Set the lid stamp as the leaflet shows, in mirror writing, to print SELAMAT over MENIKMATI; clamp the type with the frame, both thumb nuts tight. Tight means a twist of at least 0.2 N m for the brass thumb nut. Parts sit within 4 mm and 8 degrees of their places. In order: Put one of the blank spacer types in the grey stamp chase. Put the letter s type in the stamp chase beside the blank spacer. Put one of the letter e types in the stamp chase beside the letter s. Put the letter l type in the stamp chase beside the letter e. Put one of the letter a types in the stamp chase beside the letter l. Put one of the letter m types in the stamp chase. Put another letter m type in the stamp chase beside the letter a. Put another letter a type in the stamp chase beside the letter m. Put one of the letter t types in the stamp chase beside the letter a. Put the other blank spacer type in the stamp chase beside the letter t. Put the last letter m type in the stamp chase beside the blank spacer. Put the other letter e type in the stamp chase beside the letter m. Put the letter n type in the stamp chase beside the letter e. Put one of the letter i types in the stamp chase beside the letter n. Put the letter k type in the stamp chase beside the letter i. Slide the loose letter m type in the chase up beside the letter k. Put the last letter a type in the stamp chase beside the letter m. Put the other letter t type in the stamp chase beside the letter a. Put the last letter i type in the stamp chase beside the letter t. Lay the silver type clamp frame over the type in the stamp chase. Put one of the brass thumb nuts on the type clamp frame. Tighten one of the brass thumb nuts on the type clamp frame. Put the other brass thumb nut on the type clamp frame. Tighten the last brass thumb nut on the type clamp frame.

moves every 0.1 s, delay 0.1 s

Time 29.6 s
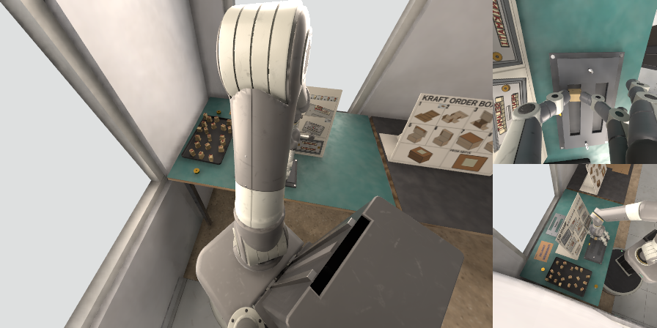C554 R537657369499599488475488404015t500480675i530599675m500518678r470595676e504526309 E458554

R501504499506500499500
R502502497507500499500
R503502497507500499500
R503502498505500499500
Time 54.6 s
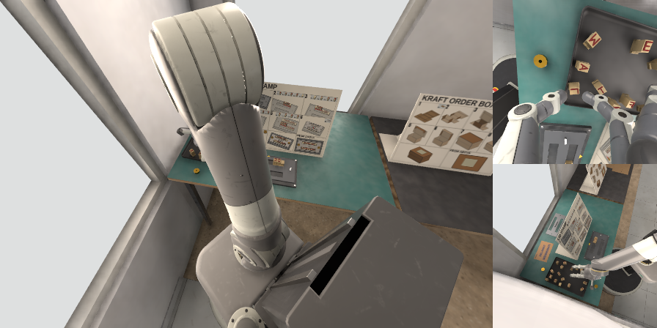C554 R457656375500600507506493600027t500473676i530625657m500524678r470625657e487525299 E458554

R500509500
R500504500
hold
hold
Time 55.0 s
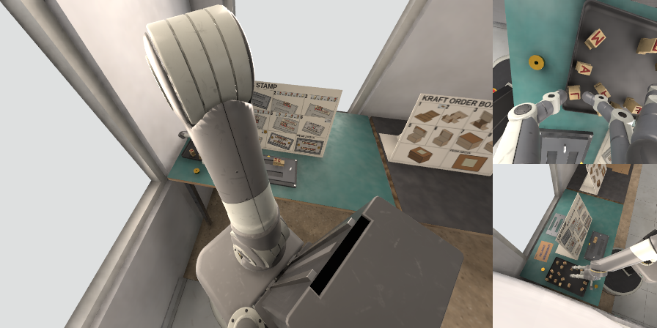C554 R457659375500600507506493600027t500473676i530625657m500524678r470625657e485526301 E458554

R500501500t500505500m500494500
hold
Rt500505500m500494500
R500499499t500505500m500494500
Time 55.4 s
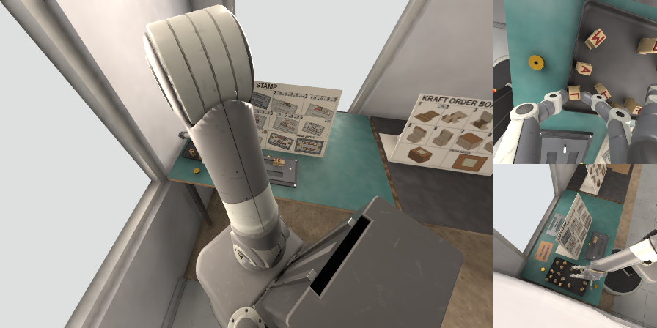C554 R457659375500600507506493600019t500477676i530625657m500519679r470625657e485526301 E458554

Rt500501500m500498499
R500497500t500504498i500498502m500493497r500498502
R500490500t500507497i500494505m500487495r500493506
R500482500t500510496i500493506m500485494r500493506
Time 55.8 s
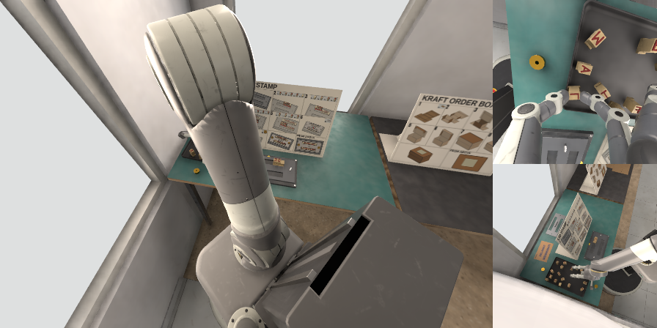C554 R457657375500600507506493600016t500479676i530623659m500518678r470623659e487525299 E458554

R501475500500501500500i500492506r500492506
R503473500500504500500i500492506r500492506
R509481500500512499500i500492506r500492506
R515492500500521499500i500492505r500492505
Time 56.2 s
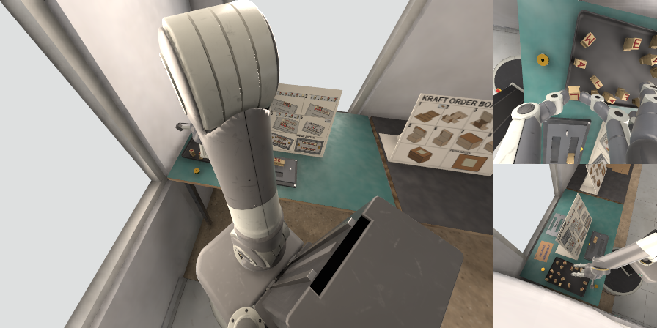C554 R460647375502600508520492598015t500479675i530612667m500517678r470612667e492523295 E458554

R522498499501532499500i500492505r500492505
R529499498501542499500i500492505r500492505
R534500498501548499500i500492505r500492505
R536501498501550498500
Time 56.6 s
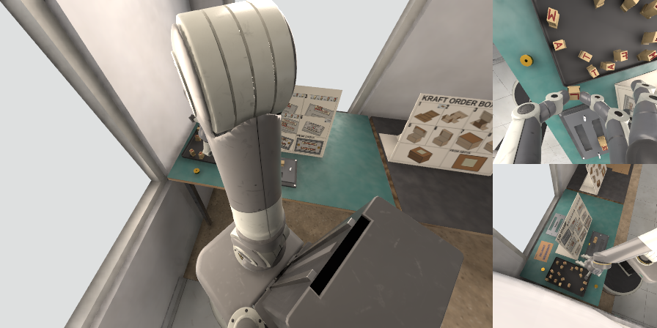C554 R471646374506600506569491572015t500479675i530603672m500517678r470603673e496522293 E458554

R536500498501551498500
R536500499501552498500
R536500499501552497500
R536500499500552497500
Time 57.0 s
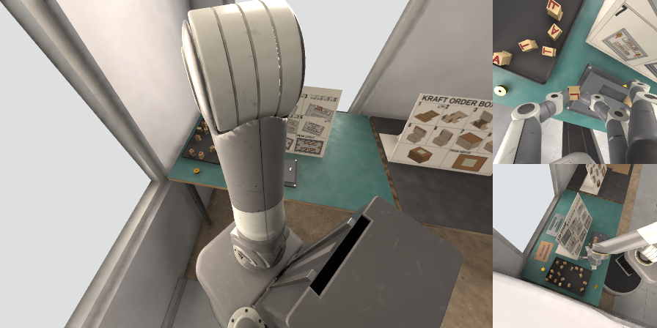C554 R488646373512599500599488501015t500479675i530600675m500517678r470600675e497522293 E458554

R537500499499552498500
R537500499499552498500
R537500499499551498500
R537500498498551498500e490505514
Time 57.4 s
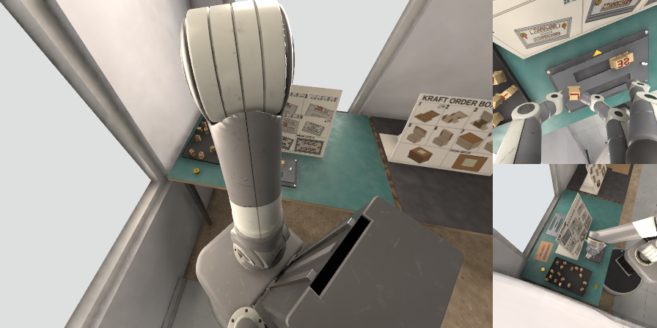C554 R504646373510599489569485429015t500479675i530600675m500517678r470600675e496523298 E458554

R537501499498551498500
R535501499498548498500
R531500498498541499500
R525502498499532500500
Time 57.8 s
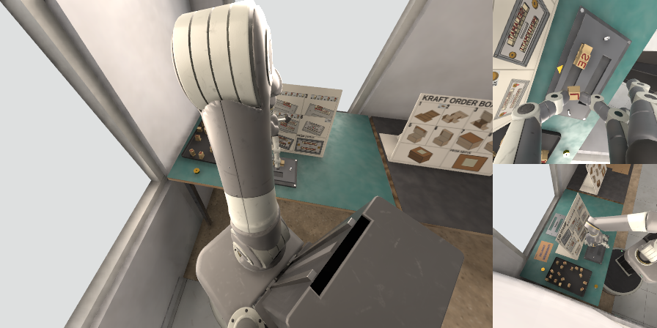C554 R521646372499598481498481402015t500479675i530600675m500517678r470600675e492526305 E458554

R516509499500521500500
R509516500500511499500
R504517500500505499500
R501515500
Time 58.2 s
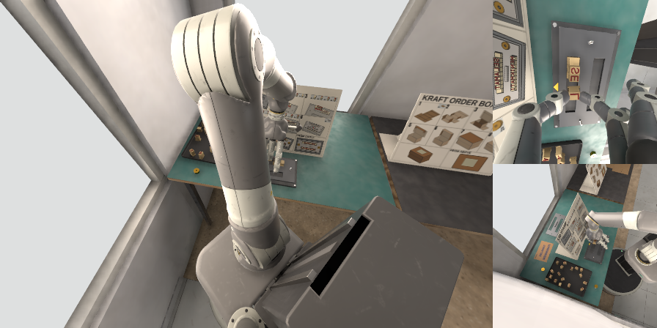C554 R524652372497598482482481403015t500479675i530600675m500517678r470600675e489528312 E458554

R500508499
hold
hold
hold
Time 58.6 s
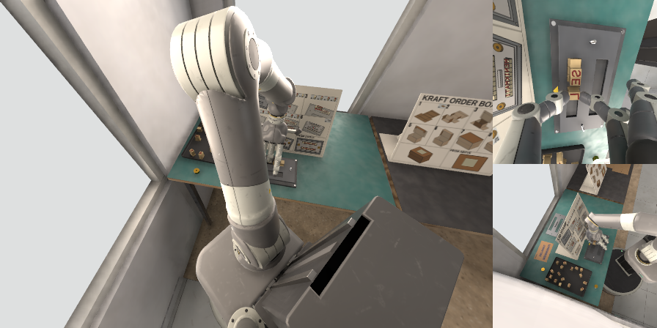C554 R524654372497598482482482403015t500479675i530600675m500517678r470600675e489529313 E458554

hold
R499500500499504500500
R499501500499507499500
R500502501499505499500
R500503500
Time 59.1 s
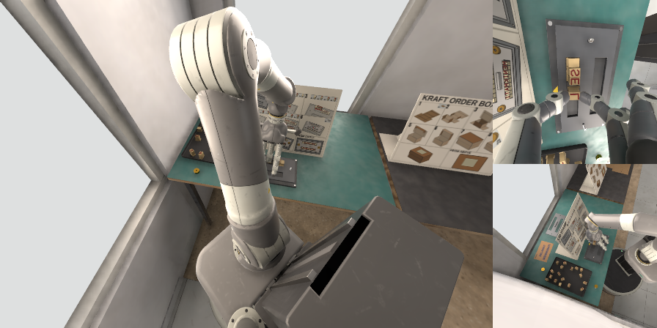C554 R524654372497598481476481405015t500479675i530600675m500517678r470600675e487530314 E458554

R501503500
R501503500501500500500
R501504499503500500500
R501504498506500499500
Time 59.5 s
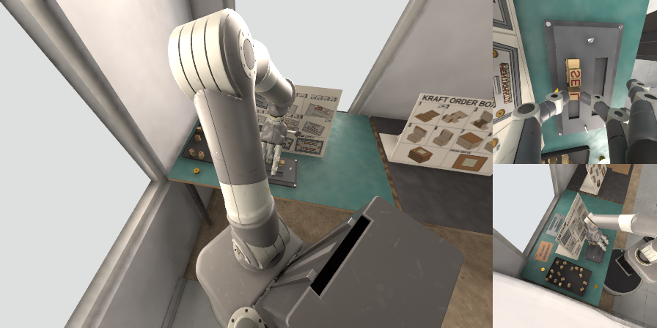C554 R524656372496598482475482405015t500479675i530600675m500517678r470600675e487530314 E458554

R503502497507500499500
R503502496507500499500
R502502498505500499500
R502501499503500499500
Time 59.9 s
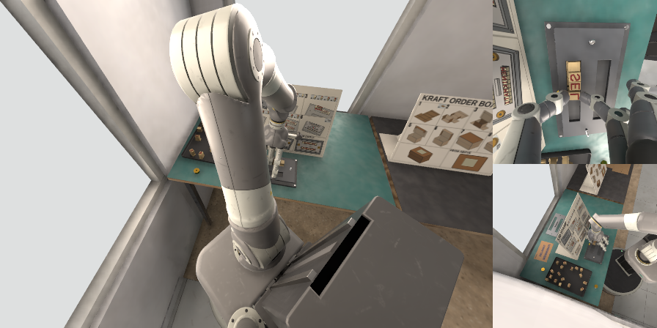C554 R525657371498600491475491404015t500479675i530600675m500517678r470600675e491527308 E458554

hold
hold
hold
Rt500505499m500493498
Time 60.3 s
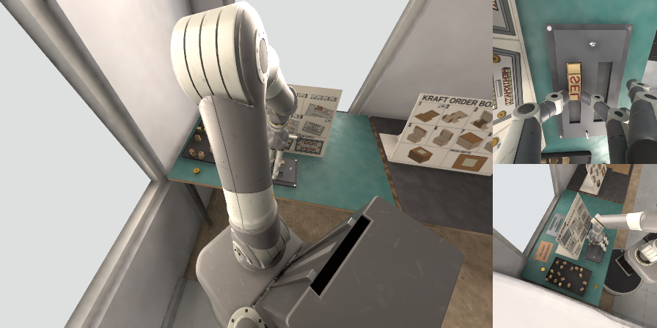C554 R526657371498600493475493404015t500479675i530600675m500517678r470600675e491526307 E458554

R500501500t500499500m500499500
R500500500t500498500m500501500
Rt500497500m500502500
R500499500t500496500m500503500
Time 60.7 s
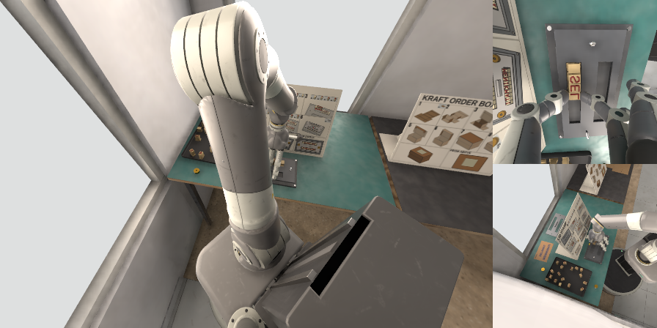C554 R526657371498600493475493403019t500477676i530600675m500519678r470600675e491526307 E458554

R500497500t500496500m500504500
R500491500t500498500i500506497m500504500r500506497
R499484500i500514491r500514491
R496481501500498500500i500518488m500502500r500518488
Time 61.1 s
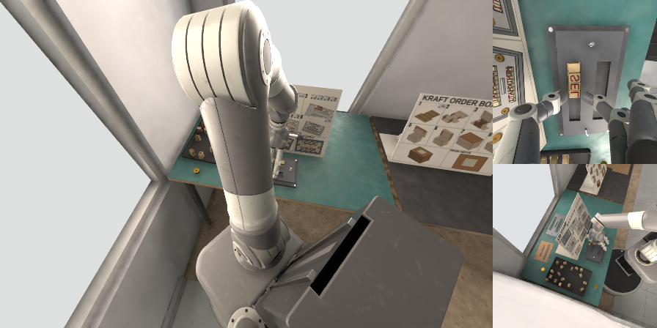C554 R525652371498600493475493403026t500474676i530609670m500523678r470608670e493525304 E458554

R491481505500494499500t500499500i500515489r500515489
R480488510500488498500i500511491r500511491
R468496515500481498500i500506495r500507494
R456500522501473497500
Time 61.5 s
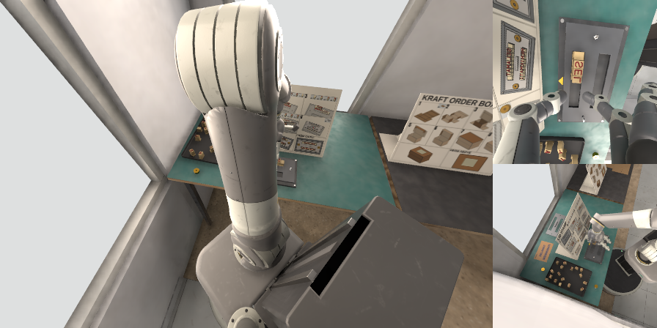C554 R517648375502600494493494400028t500473676i530619662m500524678r470622660e493524300 E458554

R447501526502467497500i500505496r500503497
R442500528503465497500i500503497
R442500528504465497500
R443500528504465498500i500503497
